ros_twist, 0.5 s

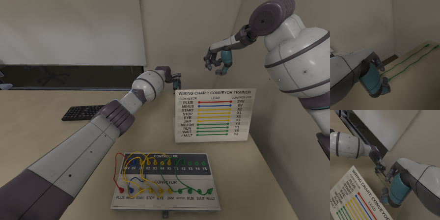R 751 -228 353, 0 0 -100, 89 45 1, 12, tips 24 35 133, 26 81 135, 9 54 93. L 1007 -111 56, -10 -33 -94, -96 27 1, 12, tips 24 -35 133, 26 -81 135, 9 -55 93. Base. Head 0 45. Camera 225 0 629, 71 0 -71, 0 -100 0

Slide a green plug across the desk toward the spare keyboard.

right_twist: {linear: {x: 0.000, y: 0.000, z: 0.000}, angular: {x: 0.00, y: 0.00, z: 0.00}}
right_gripper: {position: 0.012}
right_thumb: {thumb_x: 0.000, thumb_y: 0.000, thumb_z: 0.000}
right_index: {index_x: 0.000, index_y: 0.000, index_z: 0.000}
right_middle: {middle_x: 0.000, middle_y: 0.000, middle_z: 0.000}
left_twist: {linear: {x: 0.001, y: 0.000, z: -0.086}, angular: {x: 0.00, y: -0.01, z: 0.00}}
left_gripper: {position: 0.012}
left_thumb: {thumb_x: 0.000, thumb_y: 0.000, thumb_z: 0.000}
left_index: {index_x: 0.000, index_y: 0.000, index_z: 0.000}
left_middle: {middle_x: 0.000, middle_y: 0.000, middle_z: 0.000}
cmd_vel: {linear: {x: 0.000, y: 0.000}, angular: {z: 0.000}}
head: {pan: 0.00, tilt: 0.00}
